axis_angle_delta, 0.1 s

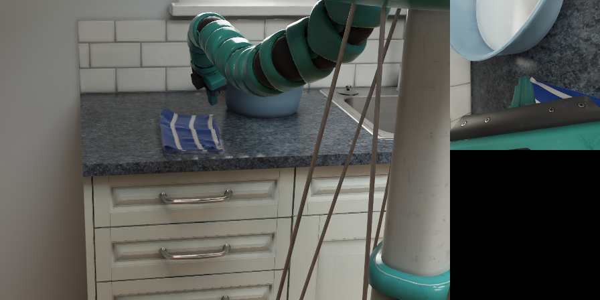R 716 -621 52, 20 -50 -84, -85 34 -40, 0. Camera -407 998 591, 52 -79 -33, -83 -56 3

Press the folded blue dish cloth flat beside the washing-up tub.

position: 0.0 0.0 -0.1; rotation: 0.59 0.66 -0.47 0.3
